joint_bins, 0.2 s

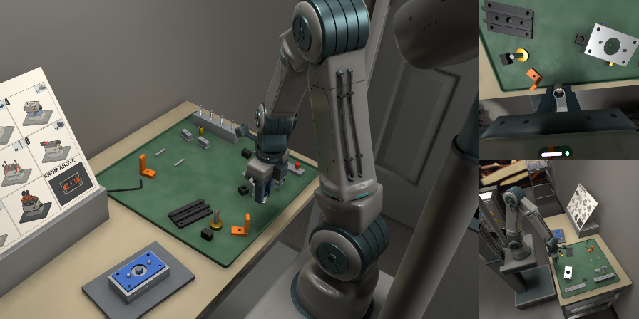R joints 5 15 -29 140 17 27 -46, 330 -161 94, 1 0 -100, -2 -100 0, 23. Torso joints 505. Base. Camera -101 662 922, 41 -67 -62, -81 -58 8

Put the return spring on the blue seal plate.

99 114 129 131 109 135 158 0 128 128 128 128
